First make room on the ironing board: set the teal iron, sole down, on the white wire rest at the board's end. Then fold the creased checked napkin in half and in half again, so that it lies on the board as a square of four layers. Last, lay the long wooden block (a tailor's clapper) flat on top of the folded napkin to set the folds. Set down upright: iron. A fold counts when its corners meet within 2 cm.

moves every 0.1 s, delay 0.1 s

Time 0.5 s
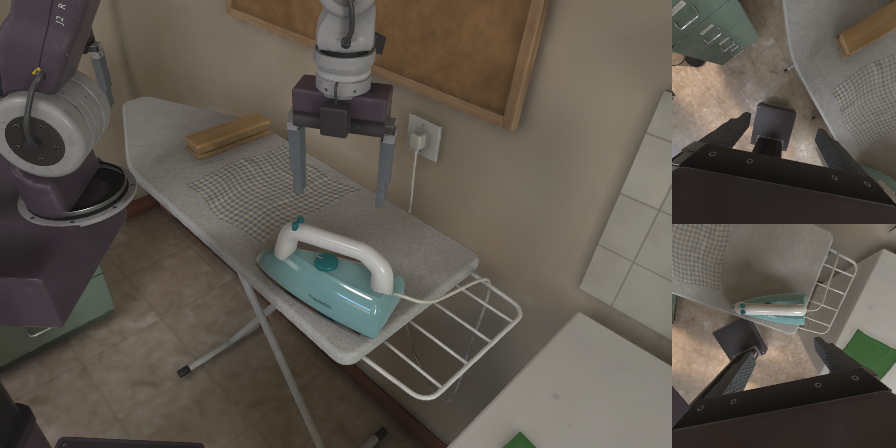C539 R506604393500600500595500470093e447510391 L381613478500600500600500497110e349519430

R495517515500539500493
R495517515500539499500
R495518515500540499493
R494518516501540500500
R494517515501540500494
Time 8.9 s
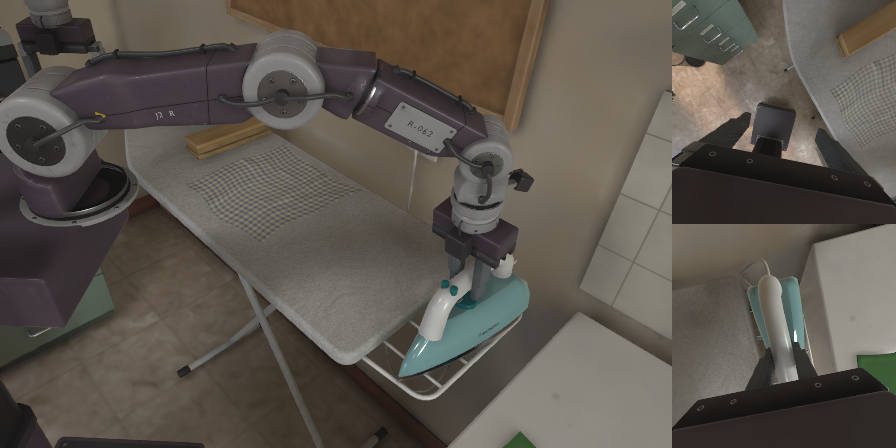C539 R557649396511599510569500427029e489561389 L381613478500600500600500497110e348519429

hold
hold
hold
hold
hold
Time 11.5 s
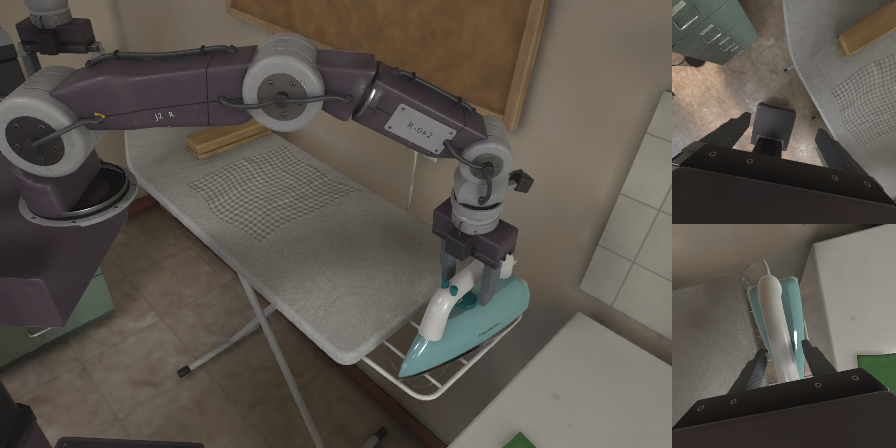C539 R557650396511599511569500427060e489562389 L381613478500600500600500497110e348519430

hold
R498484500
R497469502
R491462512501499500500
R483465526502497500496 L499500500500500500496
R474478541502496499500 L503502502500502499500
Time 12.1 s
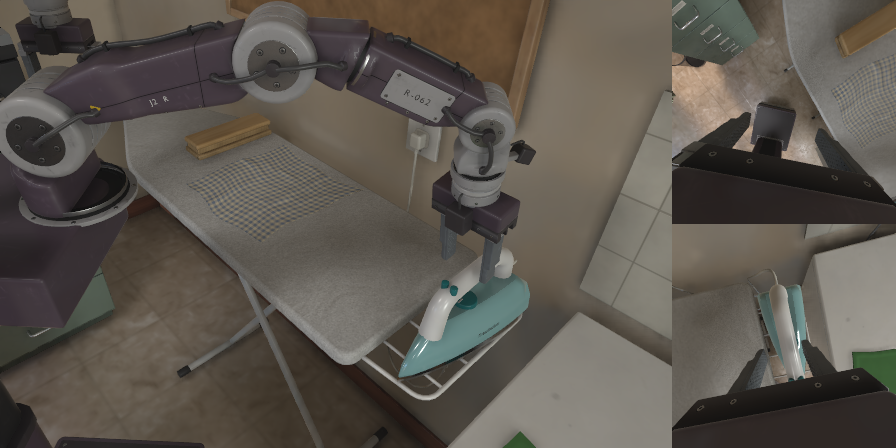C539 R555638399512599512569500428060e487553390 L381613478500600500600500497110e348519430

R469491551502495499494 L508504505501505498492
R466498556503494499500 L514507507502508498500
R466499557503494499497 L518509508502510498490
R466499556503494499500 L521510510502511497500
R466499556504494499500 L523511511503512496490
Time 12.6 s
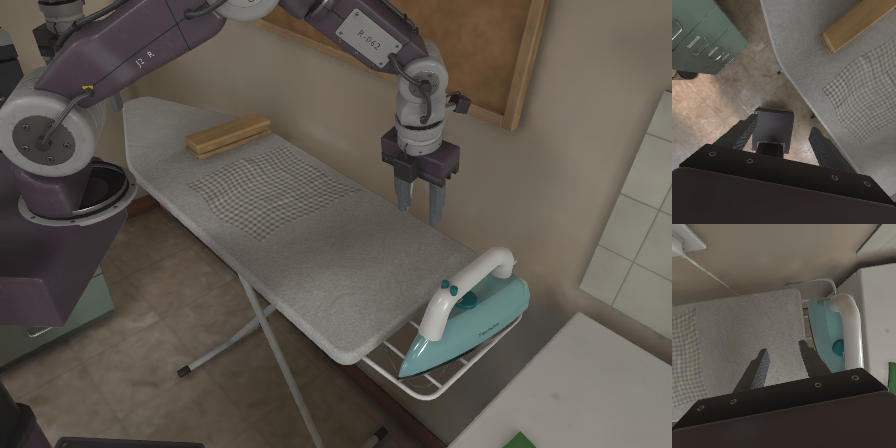C539 R538634427513598517576501435051e477535402 L388616481503600502599498484088e352522432

R466499556504495499500 L524511511504512496500
R466498556504495499495 L524511510504513497490
R466498556504494499500 L524511511504513497500
R467499556504494498500 L523511511504512497490
R467499556503494498500 L523511510504512497500
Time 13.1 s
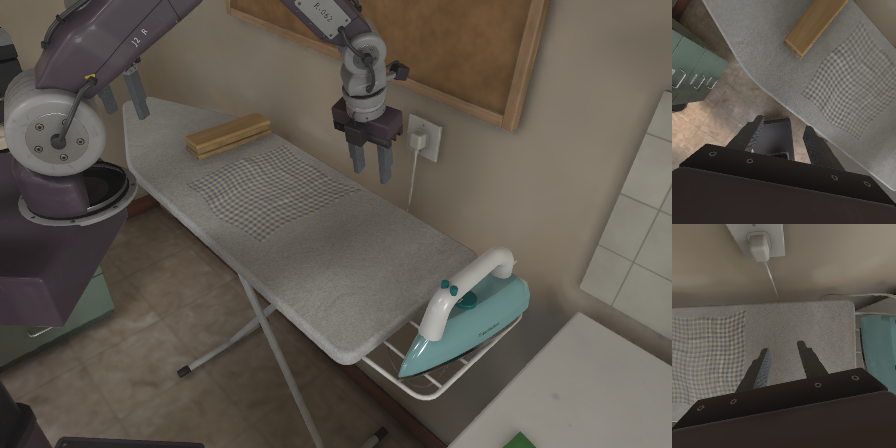C539 R520634457514596524582502443046e467529415 L401623488509599507592495461058e358529437

R466499556503494498495 L524511510504513497490
R466498557504494498500 L524511511504513497500
R466498557504494498500 L524511511505512497491
R467498556504494498500 L523510510505512497500
R467499556504495498495 L522509510505512497494
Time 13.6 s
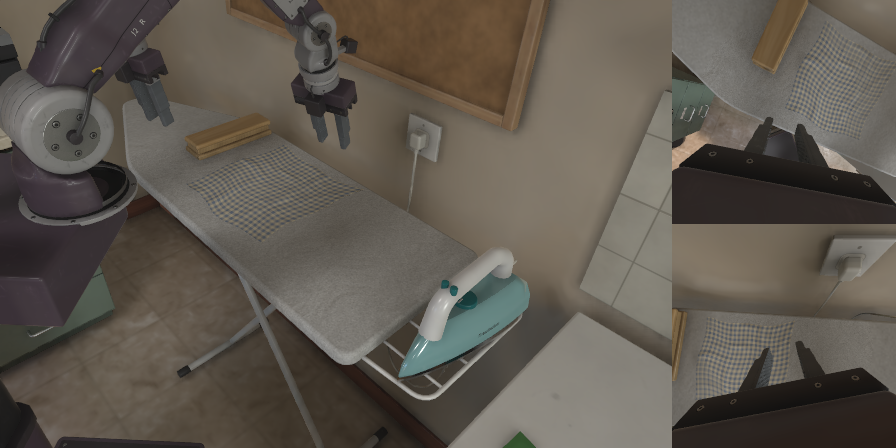C539 R504633484515594529587501451041e457529429 L413629494514598510582494443039e364540441

R467498557504495498500 L519508509504510498500
R466498557504494498500 L515507507504508498497
R466498557504494498500 L511505504503506498500
R466498556504494497496 L507502502502504499500
R466498555503495497500 L503500501
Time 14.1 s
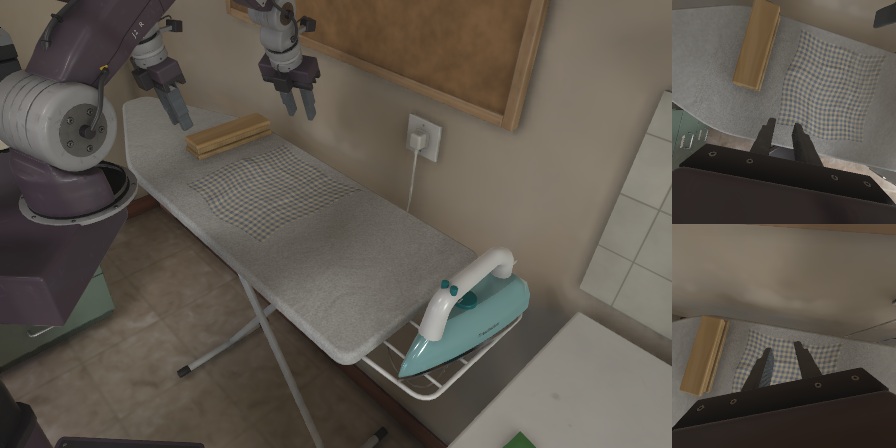C539 R484633516516592536592499461032e448536442 L423634499519597514570497428030e369549443

R468498553503495497500
R474499544503496498500 L499500499
R480499533503497498500
R487499521503498499500
R492499513502498499500
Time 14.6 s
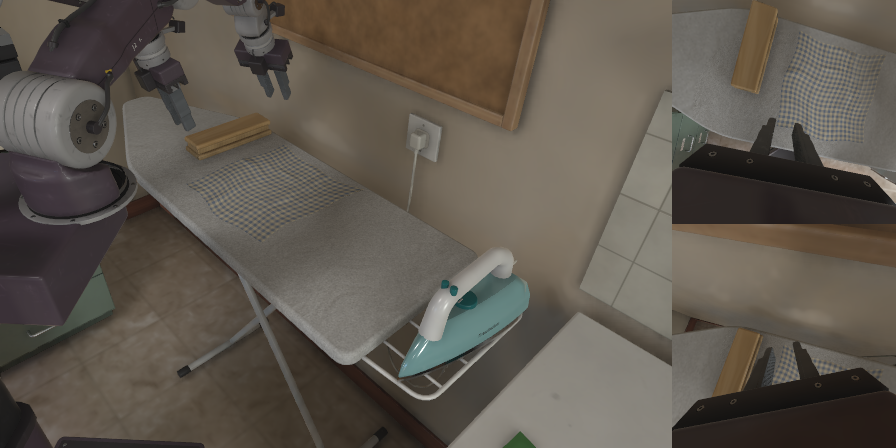C539 R469633539517590541594497467032e439549454 L424634500519597514569497428030e369550443

R495499506
hold
hold
R499498499
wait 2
L498498498
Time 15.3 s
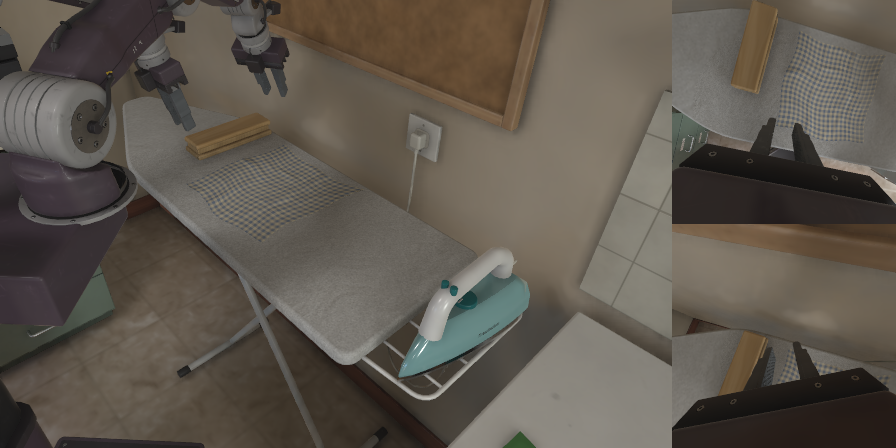C539 R468633542517589542595497469032e438552455 L424634500519597514569497428030e369550443

hold
L498498498
hold
hold
R500499498 L498500499
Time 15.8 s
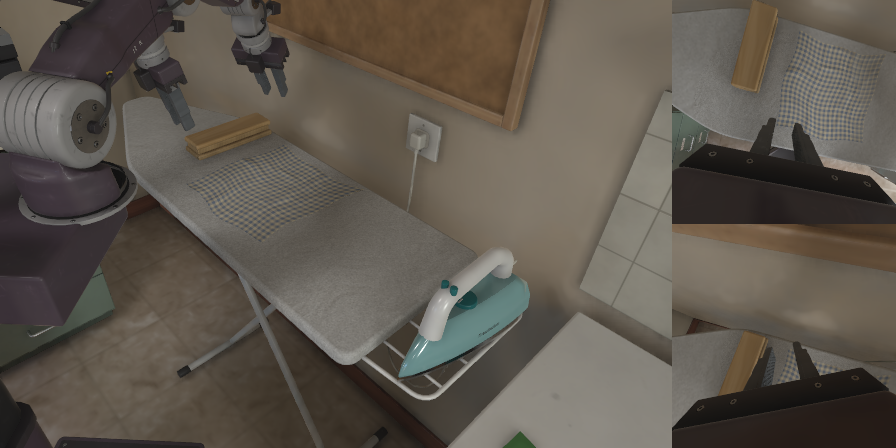C539 R468633542517589542595497469032e438552455 L423634499519597514569497428030e369550443

R500503498e501506500 L498504499e500506501
R499511499e501515500 L499511499e500514501
R498519499e500522501 L499519498e500521501
R499524499e500525501 L499525499e501524501
R499523499e501523501 L499523499e500523501
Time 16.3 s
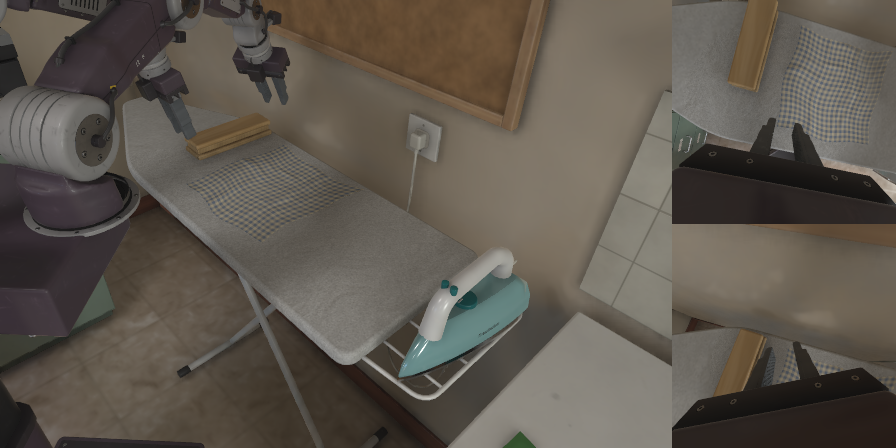C539 R468639542517589542595497469032e438557455 L423640499519597514569497428030e369554443

R499519499e501521500 L499519499e500521501
R499517498e500520500 L498518498e500520500
R499515498e500520500 L498516498e500520500
R499510499e500517499 L499510499e499517500
hold
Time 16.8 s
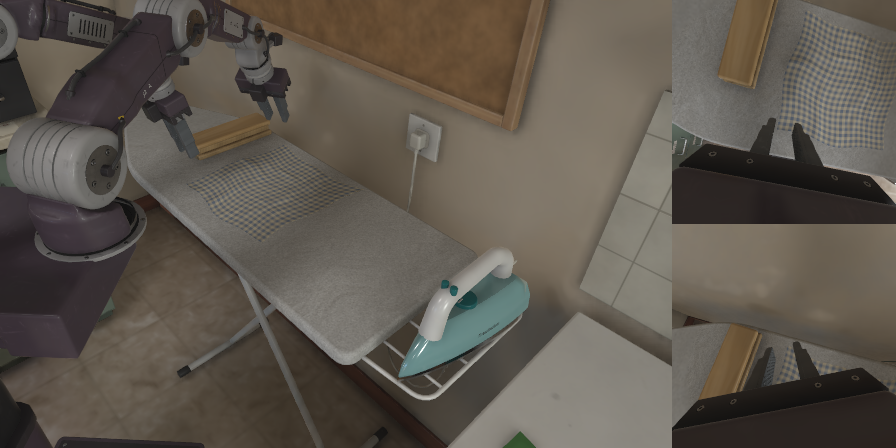C539 R468649542517589542595497469032e438567455 L423650499519597514569497428030e369565443

hold
hold
hold
hold
R499511499 L498511499
R499523500501500500500 L497523499
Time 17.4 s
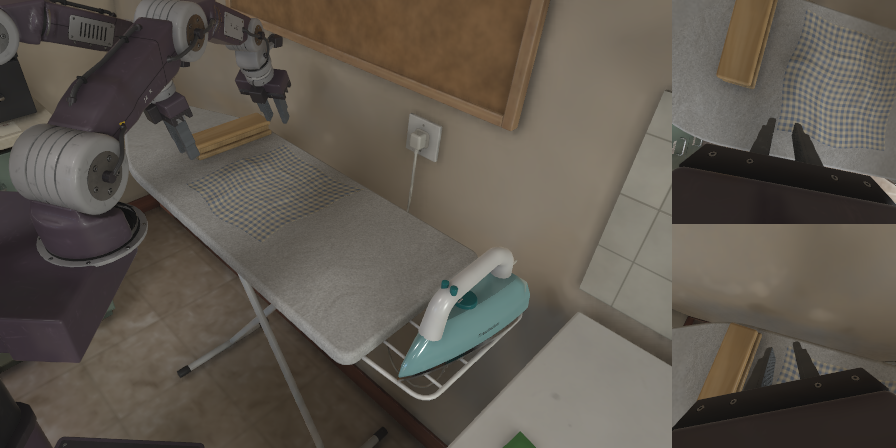C539 R468650542517589542595497469032e438569455 L423651499519597514569497428030e369567443

R499530501 L497530500
R500531500501499500500 L497531500
R500526500501499499500 L498527499
R499520499 L498521499
R498514499501500500500 L498514499
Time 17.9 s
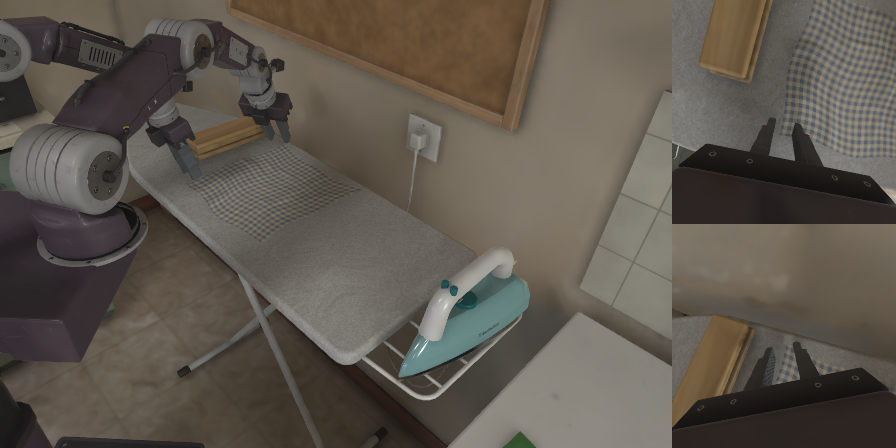C539 R469665542517589543595497469032e439578457 L423666500519597514569497428030e371574445

R499509499 L498509499
R499504498 L499505499
R499503498500500500490 L500503498500499500492
R501503498 L501503497
R503503498499500500492 L502503496500500500485
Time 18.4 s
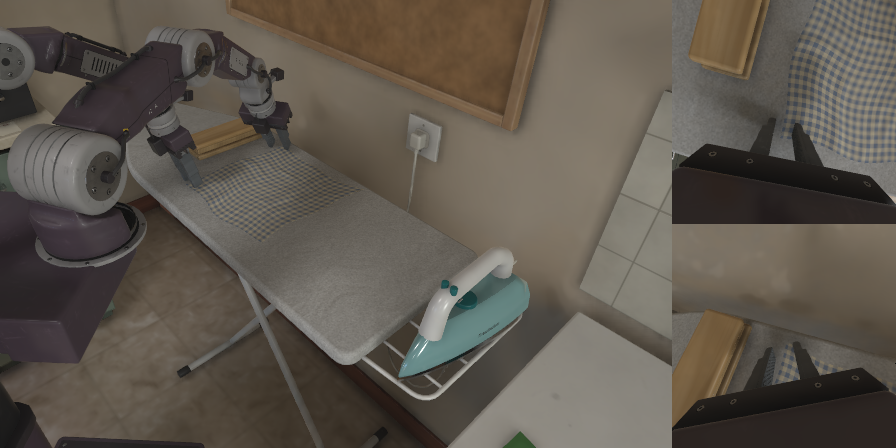C539 R468669543517588544595497469032e440581458 L422670500520597515569497428030e371577446

R504503497 L502503496
R504503497500500500493 L502503496500500500492
R504503497 L503503495499500500493
R504503497499500500495 L502503495499500500495
R505503497 L503503495
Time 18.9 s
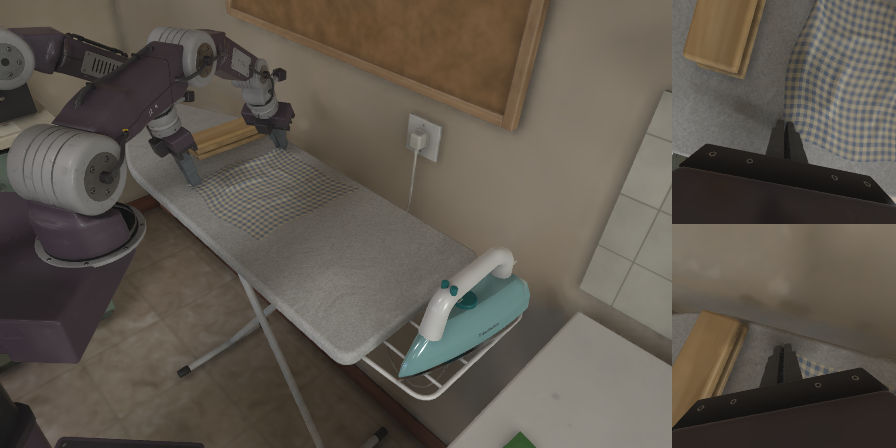C539 R470669542517588545595497469005e441581458 L424670498520597515570497428005e372577445

R505503497 L503503494
L502503496500500501500
hold
hold
hold
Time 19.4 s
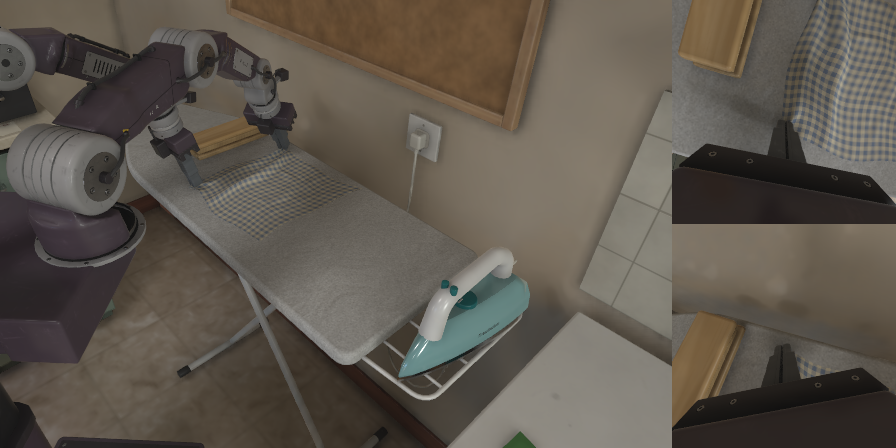C539 R471669542517588544595497469002e441581457 L425670497519597515570497428001e372577444

R502503498
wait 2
R504493495 L503493494
R507483491 L506483491
R511473488 L509474488500500499500
R512470484 L510471485501500498500
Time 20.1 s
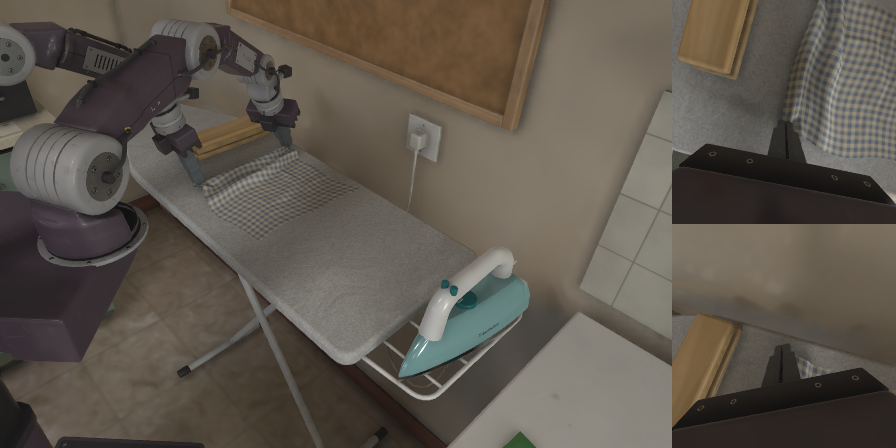C539 R474665540517588544595497469002e442577456 L427666495519597515570497428001e373574443

R514470481500500501500 L513471481501500498500
R518473479 L516474479501500498500
R522480476 L521481476501500498500
R525487474 L524487473501500498500
R526493472501500500500 L525493471501500497500
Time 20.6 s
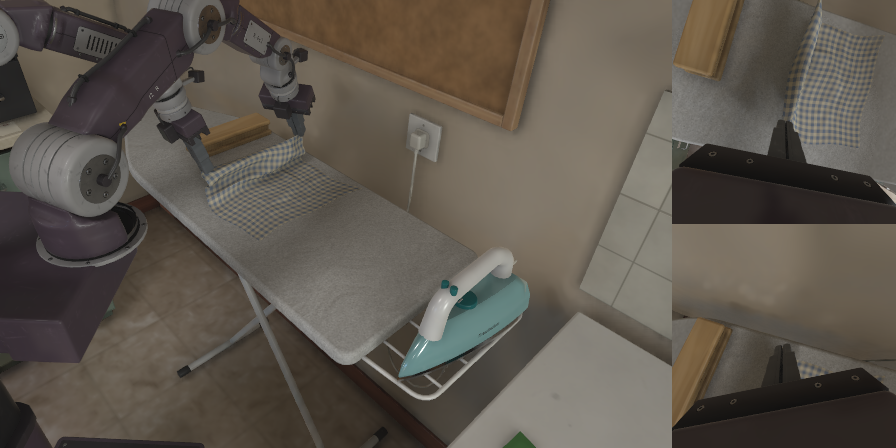C539 R484653529516588544595498469002e447564449 L437653485523596518570496428001e375564436

R527496470 L526497470502500497500
R527498469500500500500 L526500469502500497500
R526500470 L525502470501501497500
R524504473 L524506472501501497500
R522508476500500500500 L522510475501500497500
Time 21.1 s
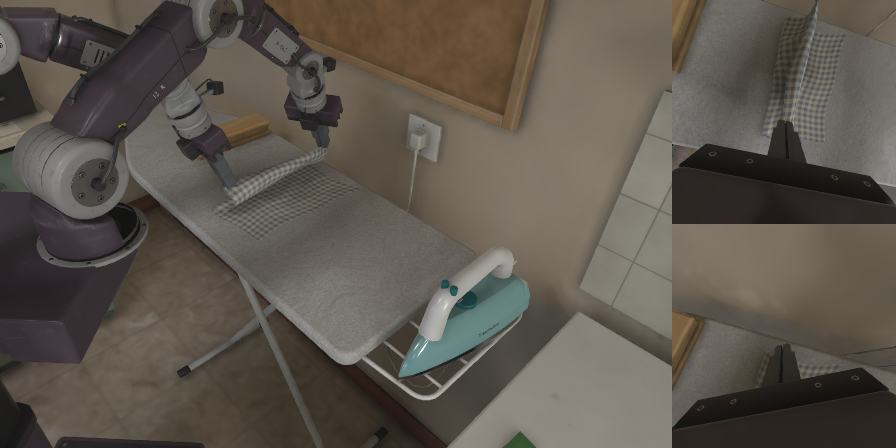C539 R499652514515588544595499469002e455558441 L452653470528594521569495428001e381564427

R519513478 L518514478501500498500
R517516481500500500500 L515517481501500498500
R514518483 L513518484501500498500
R512518485 L512519485501500498500
R511518486500500500500 L510519486
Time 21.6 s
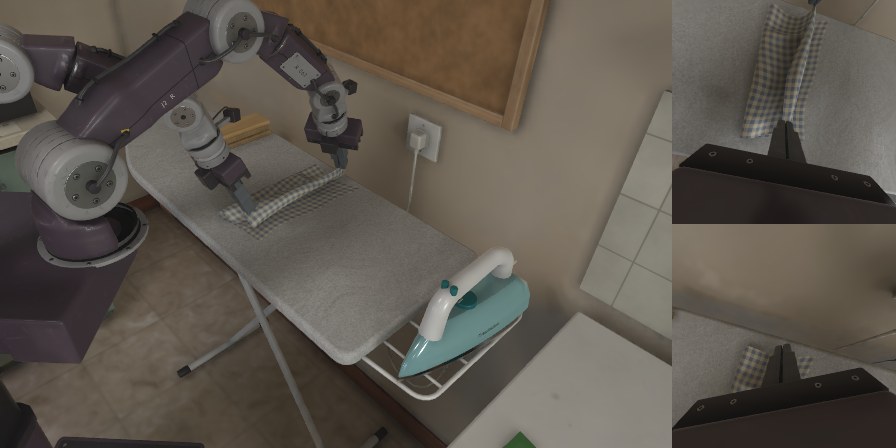C539 R509661504515588544595499470002e462561437 L462661460531592523569494428001e387570421

R510515488 L509517488501500499500
R506509493501500500500 L505510493
L501503497500501499500
L498500499
hold
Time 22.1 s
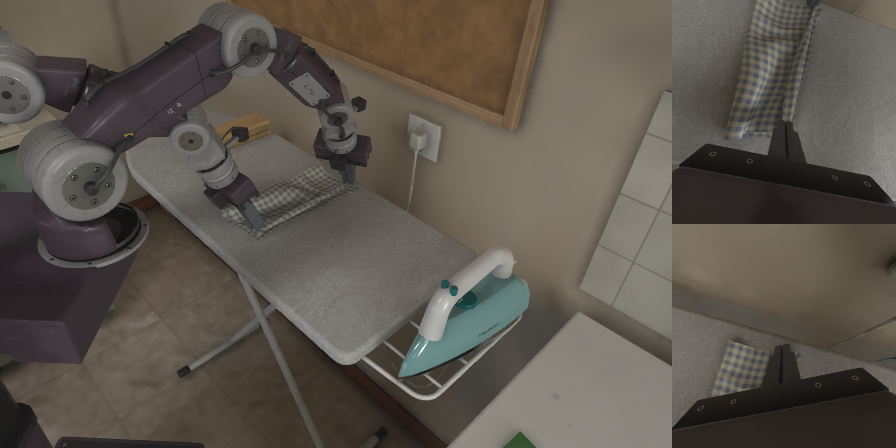C539 R513667501514588545595500470002e467566436 L466667456532592524569494428001e390577419

hold
R499499499500500500528 L499499499500500500529
hold
hold
L498499499
hold
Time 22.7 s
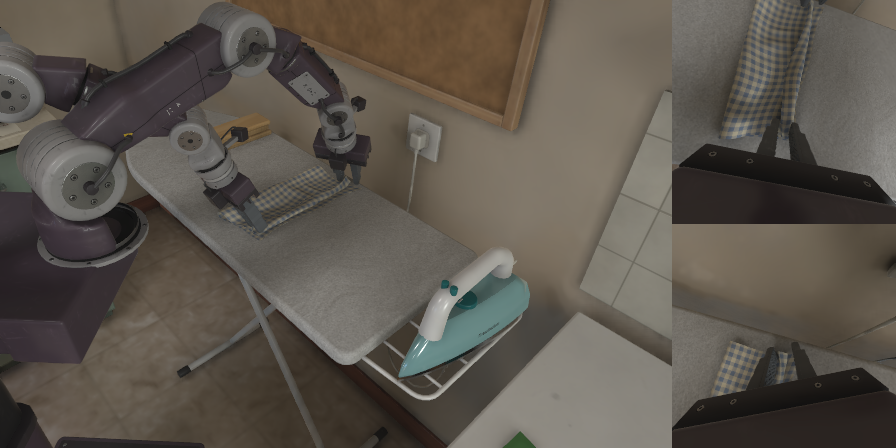C539 R512667501514588545595500470030e466566436 L466667456532592523569494428030e390577419

hold
hold
hold
R498483498500499500500 L498483499500501500500
R494468494498497499500 L497469500500504500500
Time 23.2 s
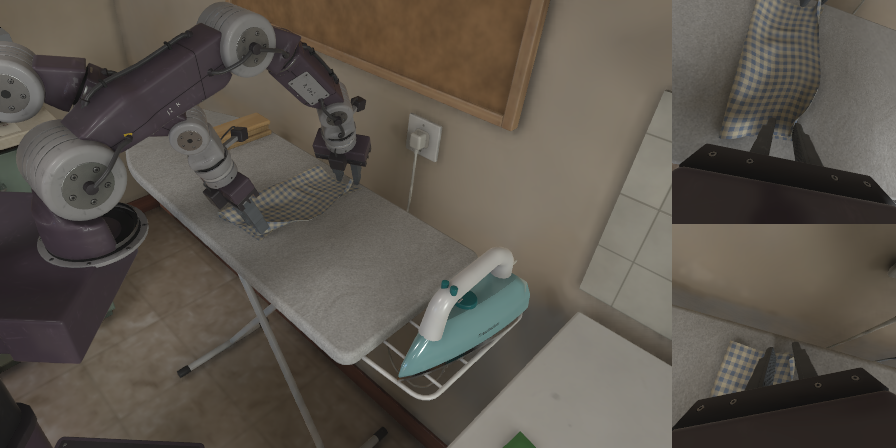C539 R512667501514588545595500470030e466566436 L465667456532592523569494428030e390576419

R480470481494490496500 L492470502500514501500
R466482468489482494503 L487480504500524501503
R459491461484477492500 L484489506501530500500
R457496459481476491500 L484494506501532499504
R457498458481475492500 L484495506502533498500
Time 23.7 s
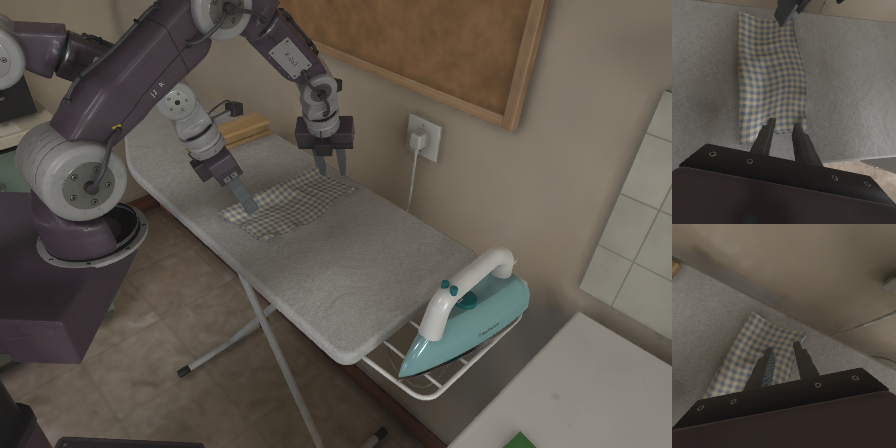C539 R501656489513593535599489493033e458550431 L461656458537592513543495410033e384565423

R456498457482475494500 L484495506503533496500
R456498457485474498500 L484495506503533495500
R456498457487473502503 L485495505503531494500
R457498457488473504500 L487496504503527494500
R459498460489475504500 L489497503503521494503
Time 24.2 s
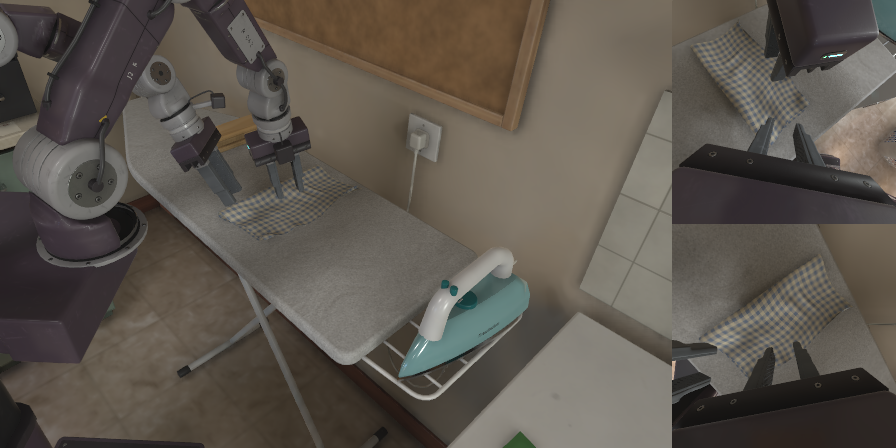C539 R479655467511598514589484543035e447537426 L453653461546589492485499401034e377563432

R467498468492480504500 L493498502502512496500
R477498477494486504500
R487499487496493502500
hold
hold
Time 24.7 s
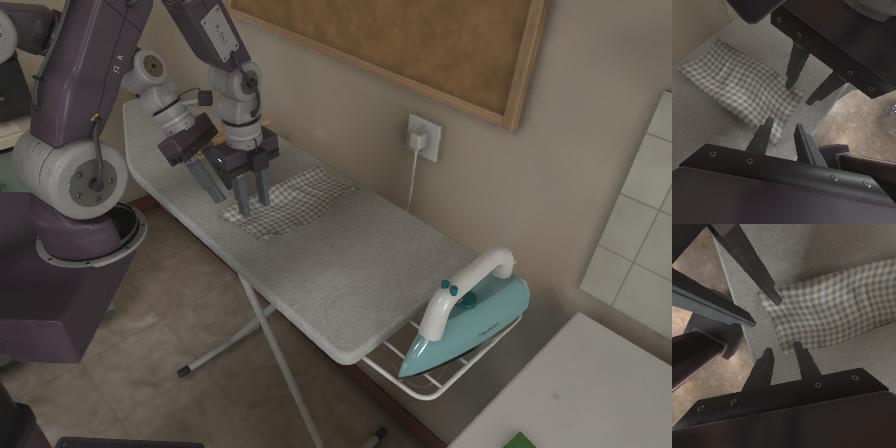C539 R465654452503600504572495570036e441533421 L450653463548586486466503406037e374564436

R499499500500500501500 L499499499
hold
hold
hold
hold
hold
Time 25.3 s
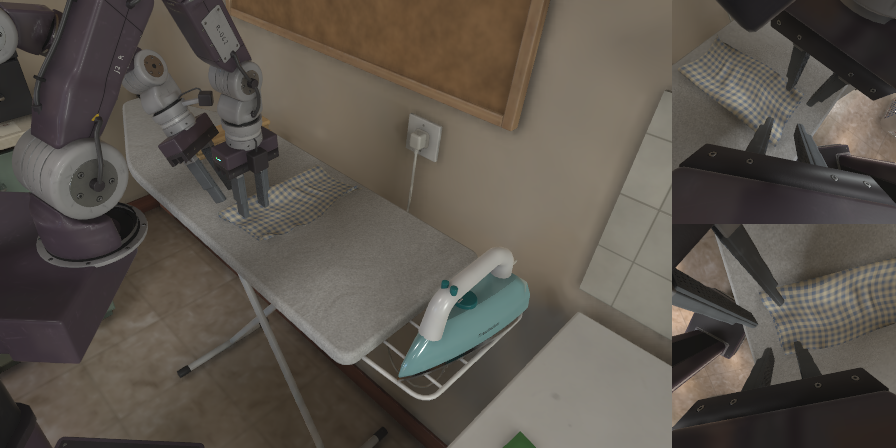C539 R465654452502600503571496570036e442533421 L450653463548586486466503406037e374564436

R498500499
hold
R499499499
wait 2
R498514499 L499514499500501500497
R498528498500500500497 L498528499
R498533499 L499534500
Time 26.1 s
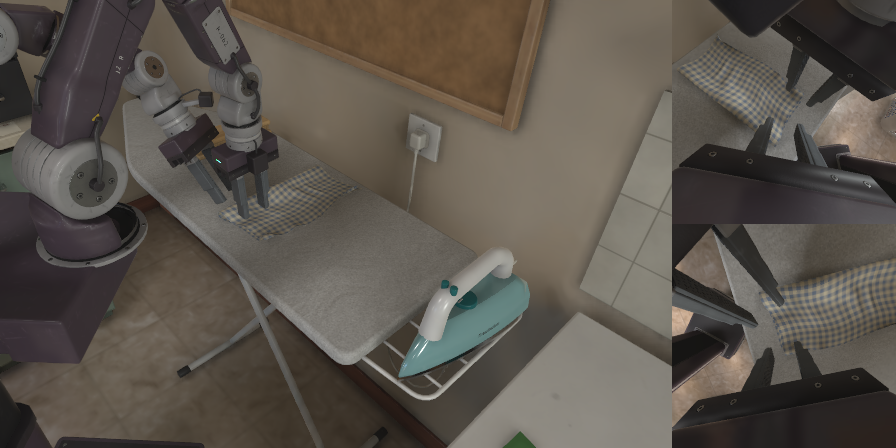C539 R465657452502600503572496570036e443534423 L450655462548587485466503406037e375565436

R498531500 L499531501
R498523499 L498523500
R498514498 L498514499
L498506498
R499503499500500499493 L499503499500500500491
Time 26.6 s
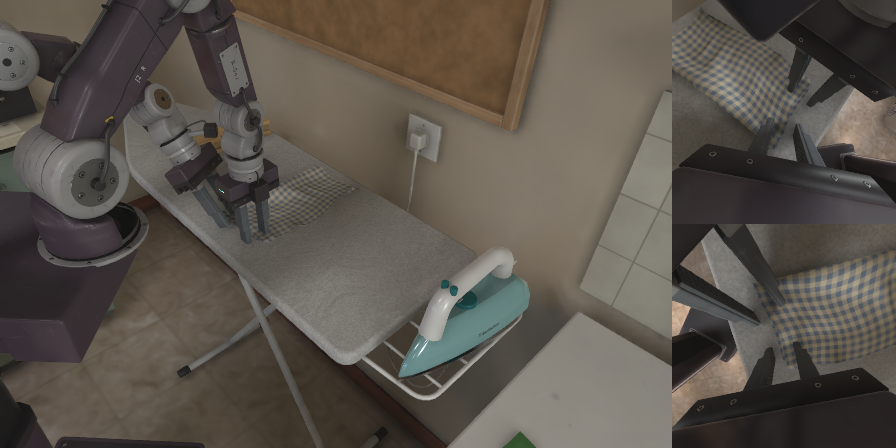C539 R464671452502600503572496570033e449543431 L450669463548586485465503406034e377574438

R500504500500500500500 L499503500
R503503503500500500491 L501503503500500501492
R505503504 L502503505
R505504505500500500492 L502503505500500501492
R505504505 L502503506
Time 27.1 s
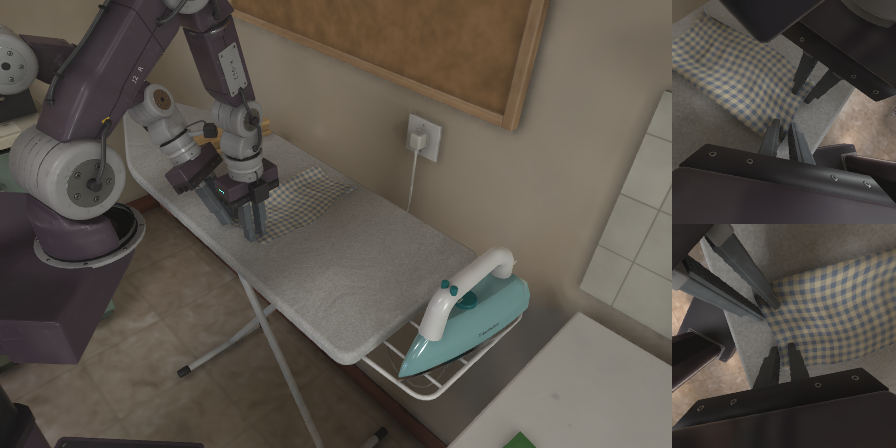C539 R465671452503600503572496570017e449543432 L450669463548586485465504406017e377576439

R504504505500500500495 L501503505500500500495
R505504505 L502503506
R505504505 L502504506
R505504505
L500503504
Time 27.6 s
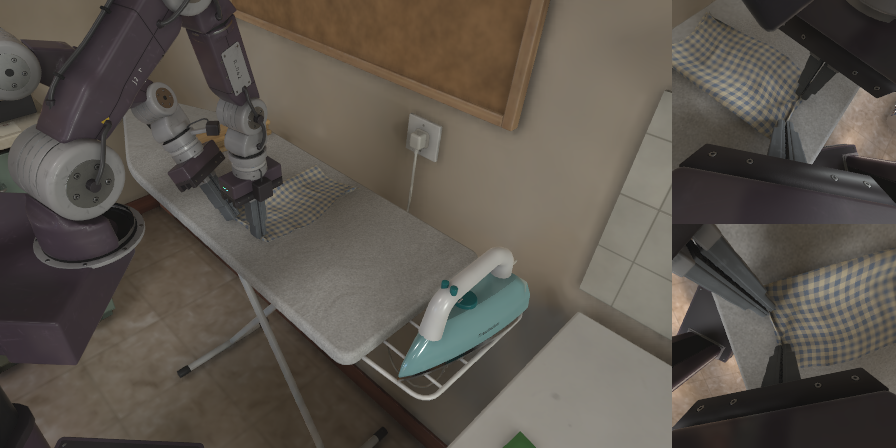C539 R466670453503600503572496570002e450544432 L451669465548586485465504406002e377578440

hold
R503503502
hold
R502502502 L499502502
R501496501 L499497502
R501490500 L498492501
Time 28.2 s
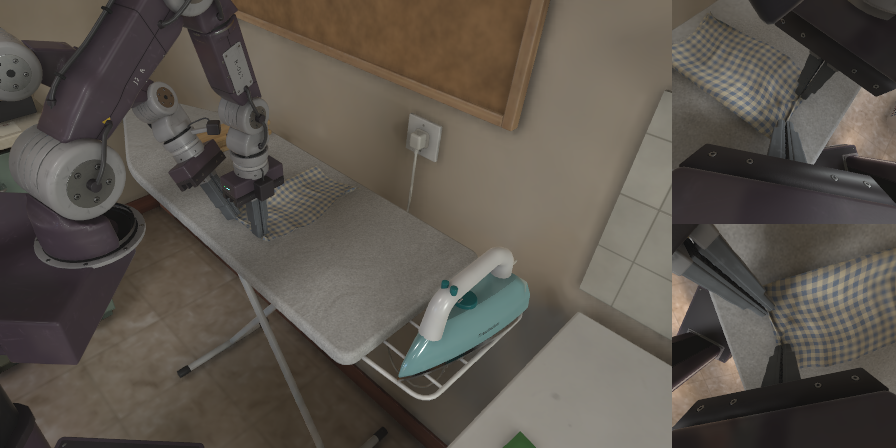C539 R466670454503600503572496570002e450544432 L451669466549586485465503406002e377578440

R499485498 L497488499
R497483497 L496487498
R497488497 L495491498
R499495498500500500500
R500499499
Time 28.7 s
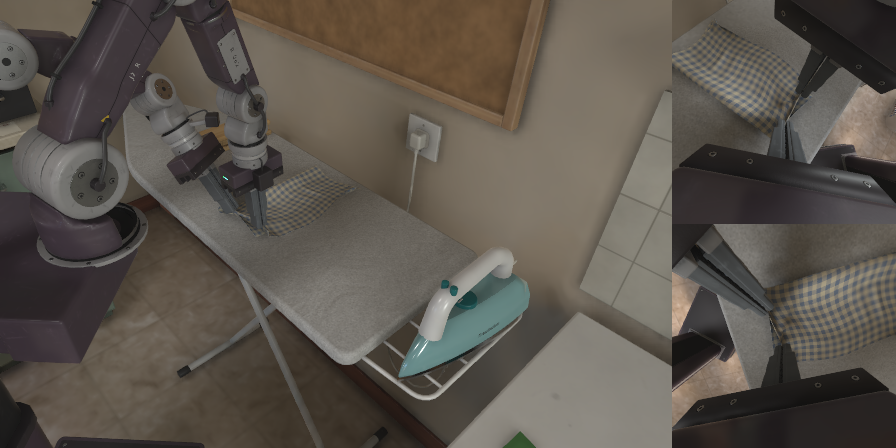C539 R466665454503600504572495570002e447540429 L451665466548586485465504406002e377574439

hold
hold
hold
hold
hold
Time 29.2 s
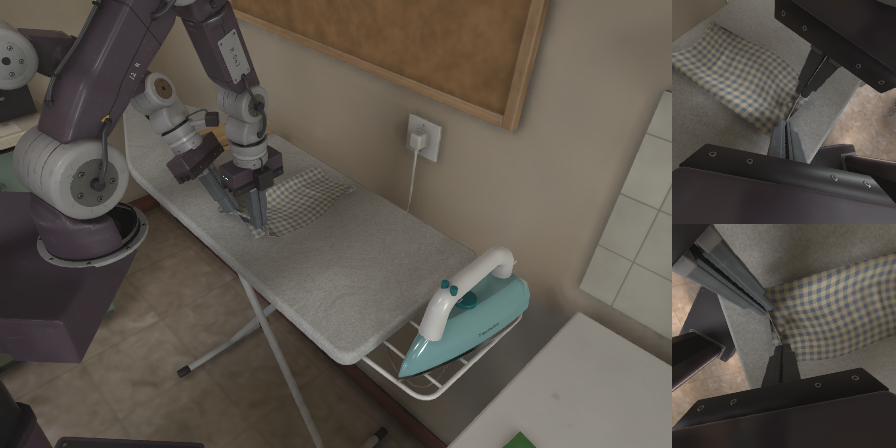C539 R466665454503600504572496570002e447540429 L451665466548586485465503406002e376574439

hold
R499504502
R499509506
R499511508
R498510507 L499499499
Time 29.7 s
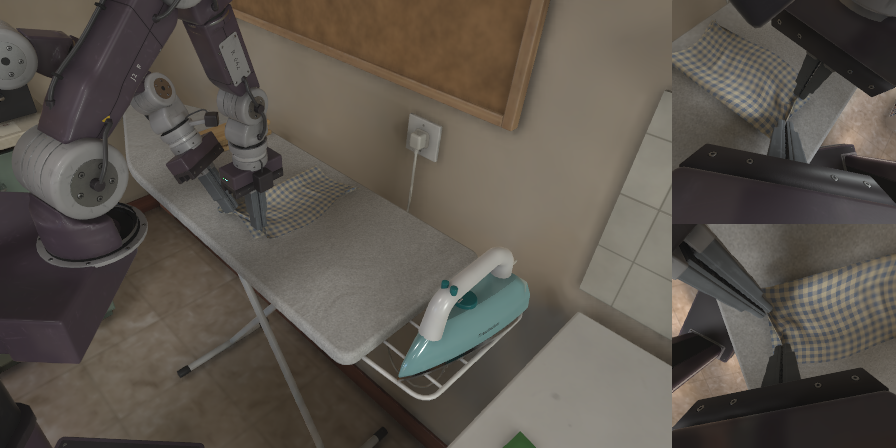C539 R466667455503600503572496570002e448541431 L451665466548586485465503406002e376574439

R498505504
hold
hold
R499499499500500500516
hold
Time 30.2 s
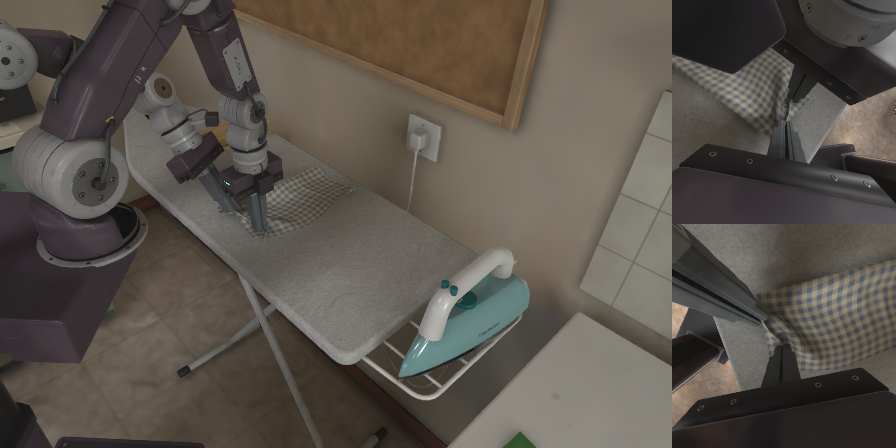C539 R466670458503600503572496570002e448544433 L451665466548586485465503406002e376574439

hold
hold
hold
hold
R497499496501500500516
R494499493501500500520
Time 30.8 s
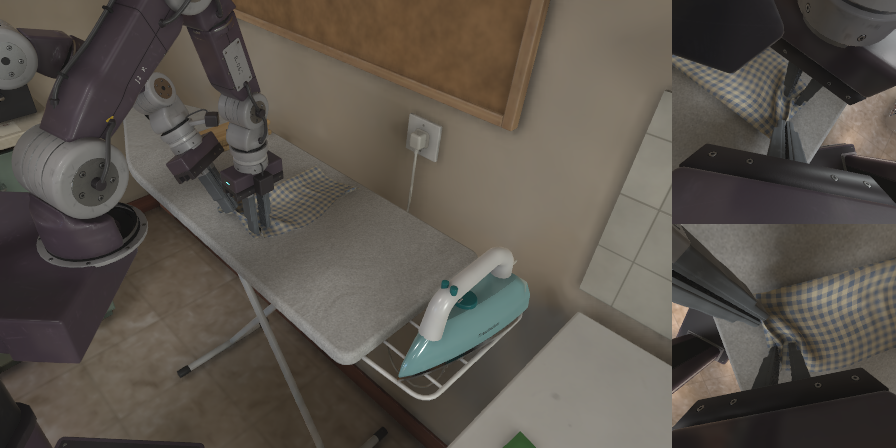C539 R466670458503600503572496570018e448544433 L451665466548586485465503406002e376574439

R491498491500500500500
R491498491
R494499494
hold
hold
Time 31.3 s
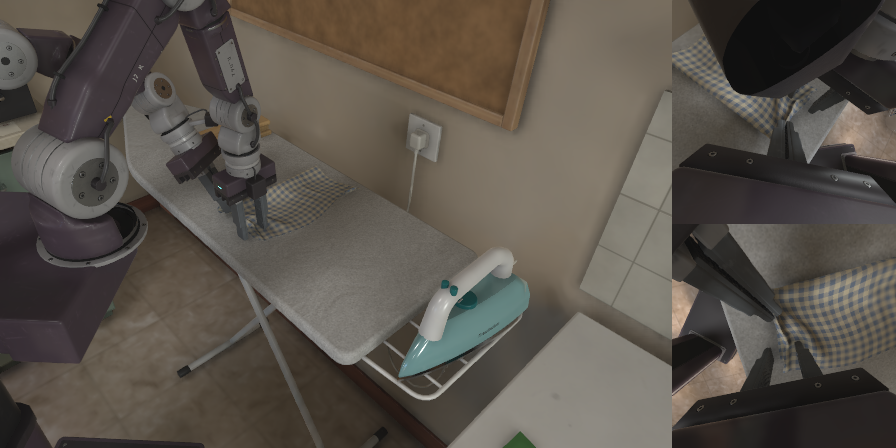C539 R463670454503600504572496570038e447542432 L451665466548586485465503406002e376574439

R499503499
R498506499
R499505499
R499504500500500500493
R500504501
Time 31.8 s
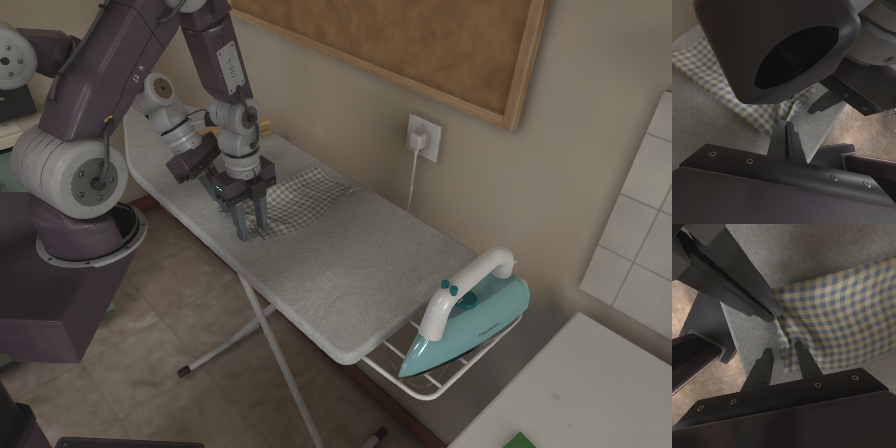C539 R463671454502600503572496570038e448543433 L451665466548586485465504406002e377574439

R503504504501500499490
R504504504
R504504504501500500493
R504504504
R503504503500500500493
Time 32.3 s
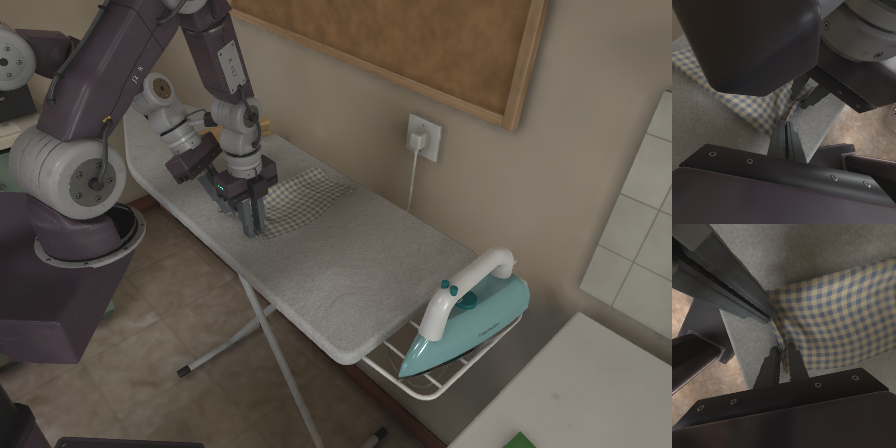C539 R464671455503600503572496569015e448544433 L451665466548586485465504406002e377574439

R504504504
R504504504
R505504504
R505504504
hold
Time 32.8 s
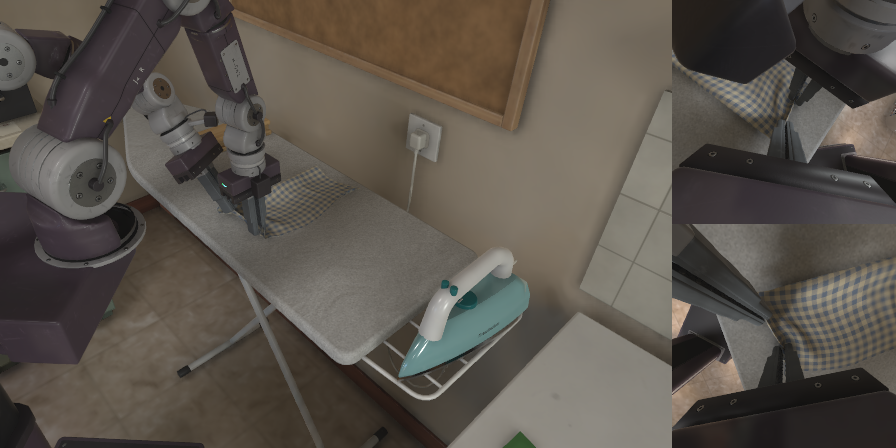C539 R465671456503600503572496569008e449544433 L451665466548586485465504406002e377574439

hold
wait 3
R501502501
R500497501
R499490500
R498484498
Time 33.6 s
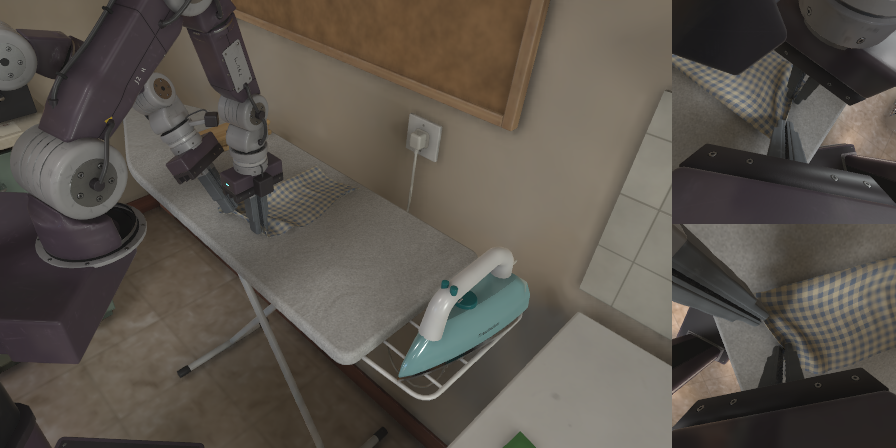C539 R466670457503600503572496569007e448544433 L451665466548586485465504406002e377574439

R497483497
R497490497
hold
hold
R500499500
